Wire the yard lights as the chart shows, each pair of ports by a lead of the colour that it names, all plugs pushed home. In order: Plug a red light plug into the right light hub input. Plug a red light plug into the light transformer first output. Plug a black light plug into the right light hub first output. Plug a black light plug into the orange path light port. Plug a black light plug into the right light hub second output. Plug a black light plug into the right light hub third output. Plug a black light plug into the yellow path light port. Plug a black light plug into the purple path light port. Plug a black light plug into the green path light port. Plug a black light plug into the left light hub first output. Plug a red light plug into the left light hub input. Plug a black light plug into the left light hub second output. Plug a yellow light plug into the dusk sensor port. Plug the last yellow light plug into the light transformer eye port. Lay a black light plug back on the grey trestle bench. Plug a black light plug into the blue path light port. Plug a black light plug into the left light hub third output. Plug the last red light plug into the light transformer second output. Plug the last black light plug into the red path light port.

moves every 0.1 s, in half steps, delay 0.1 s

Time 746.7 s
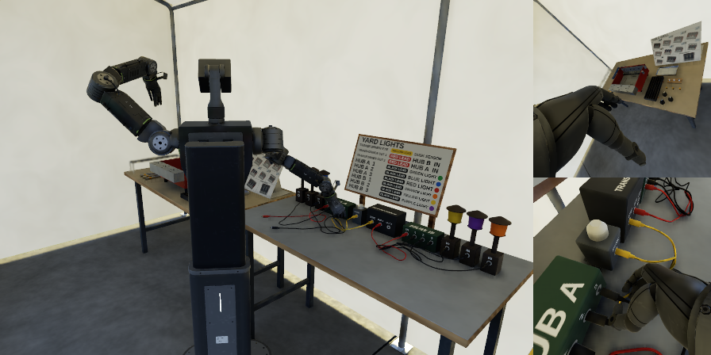C516 R596677686516580558553543427013t514521590i514557591m505537562r492534555l482533550e513593671 L368535692500600500508500400081t513510603i518411604m503410605r489410602l476412586e344512601

R499500496t500505500i500495500
hold
hold
Ri501495500
Rt500501500i501495500
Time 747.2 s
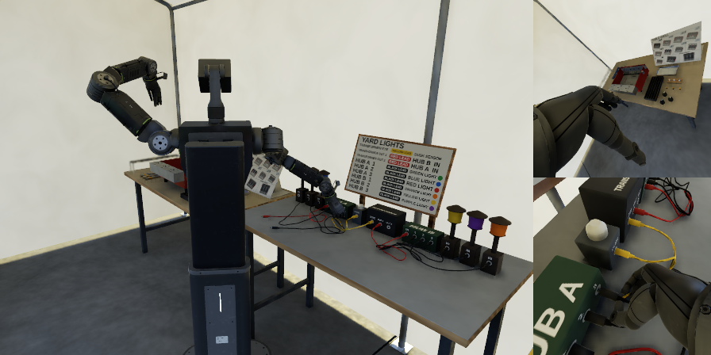C516 R596677686516580558553543427006t514526590i515553592m505537562r492534555l482533550e513593671 L368535692500600500508500400081t513510603i518411604m503410605r489410602l476412586e344512601

Rt500501500i501495500
Rt500502500i500495500
Rt500503500i500495500
Rt500504500i500495500
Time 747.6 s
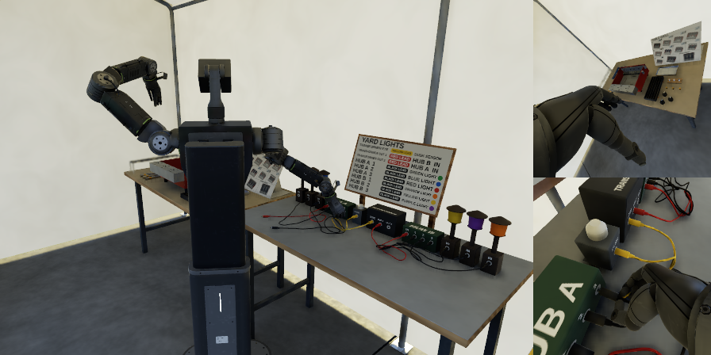C516 R596677686516580558553543427001t514528590i515547592m505537562r492534555l482533550e513593671 L368535692500600500508500400081t513510603i518411604m503410605r489410602l476412586e344512601

Rt500499500i500499500
Rt501502498i501497497m500500499
Rt501505497i501495496m500500497r500500498l501500498
R502500499t501504498i501497498
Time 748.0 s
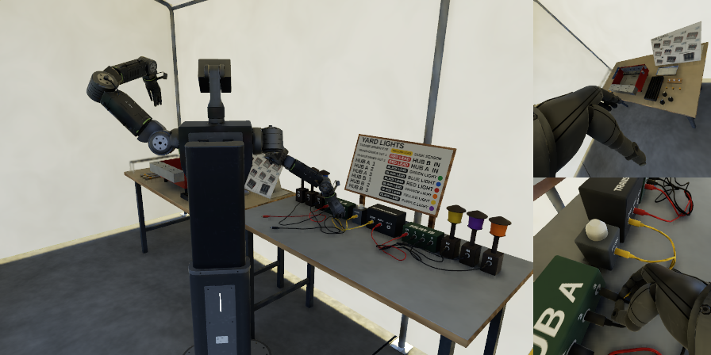C516 R596677686516580558553543427000t515528590i516545591m505537562r492534555l482533550e513593671 L368535692500600500508500400081t513510603i518411604m503410605r489410602l476412586e344512601

R504498501t500504499i500496499m500500497r500500497
R505498503m500500497l500500498
R508496504t501505499i501495498r500500498
R510496505t501506498i501494497m500500497r500500498l500500498
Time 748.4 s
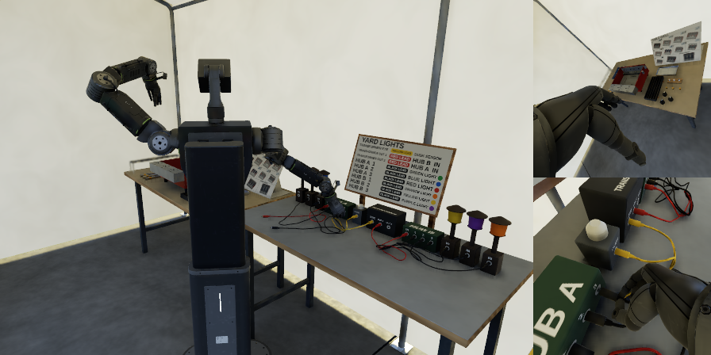C516 R596677686516580558553543427000t514529590i516544592m505537557r492534552l482533547e513593671 L368535692500600500508500400081t513510603i518411604m503410605r489410602l476412586e344512601

R513496507t501507497i501493496r500500498l500501498
R513496507t501508496i502492495m500500498r499500498
R513496508t501509496i502491495m500500498r499500498l500501498
R513498508r500501498
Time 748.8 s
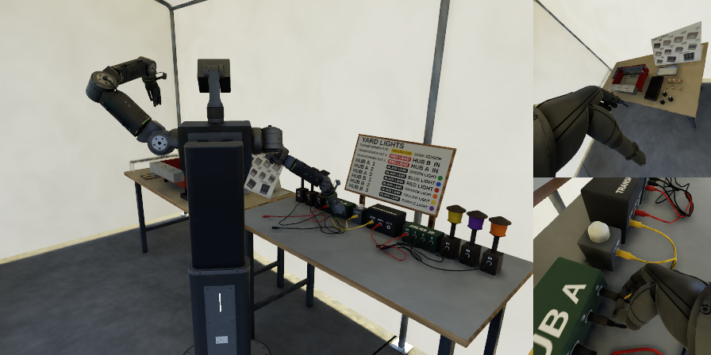C516 R597676686516580558553543427000t514530590i516545592m505537555r492534550l482534545e514593671 L368535692500600500508500400081t513510603i518411604m503410605r489410602l476412586e344512601

R513498508m500501498
R514498510t501509495i502490494r500501499l500501499
R514498512
R517498514
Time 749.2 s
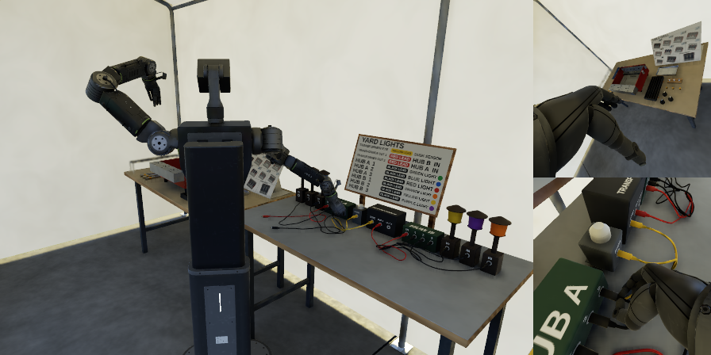C516 R597676687516580558553543427000t514530590i516545592m505538553r492535548l482534543e515593671 L367535692500600500508500400081t513510603i518411604m503410605r489410602l476412586e344512601

R504504501500500500500
R504502501r500501499
hold
hold
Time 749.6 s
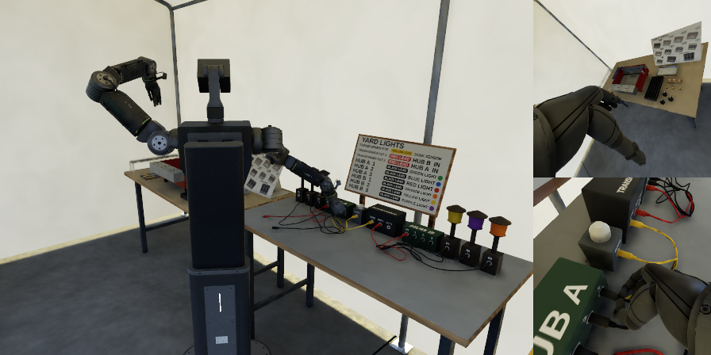C516 R597677687516580558553543427000t514530590i516545592m505538553r492536547l482535543e514593671 L368535692500600500508500400081t513510603i518411604m503410605r489410602l476412586e344512601

hold
hold
R499498498502500499500
R497496497
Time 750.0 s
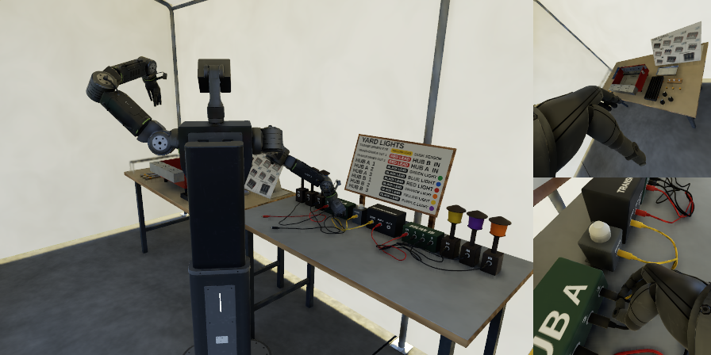C516 R597677687516580558553543427000t514530590i516545592m505538553r492536547l482535543e514593671 L368535692500600500508500400081t513510603i518411604m503410605r489410602l476412586e344512601

R496496493
R496494493
hold
R496496493
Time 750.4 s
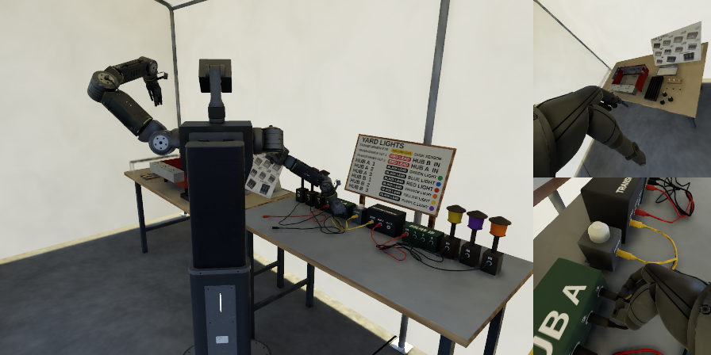C516 R597676686516580558553543427000t514530590i516545592m505538553r492536547l482535543e513593671 L369535693500600500508500400081t513510603i518411604m503410605r489410602l476412586e344512601

hold
hold
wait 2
R499498498
hold
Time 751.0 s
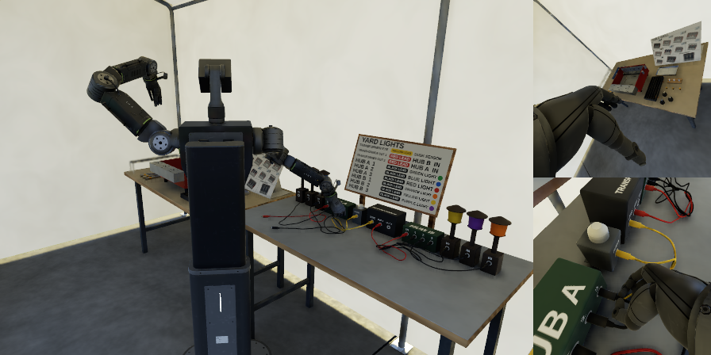C516 R597676686516580558553543427000t515530590i516544592m505538553r492536547l482535543e513593671 L368535692500600500508500400081t513510603i518411604m503410605r489410602l476412586e344512601

hold
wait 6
Rt501504497i501496496m500499502r500499501l500500501
Rt500496500i499507499m500500505r500499505l500499502
Rt499491501i498514500m500498507r500497506l501498506
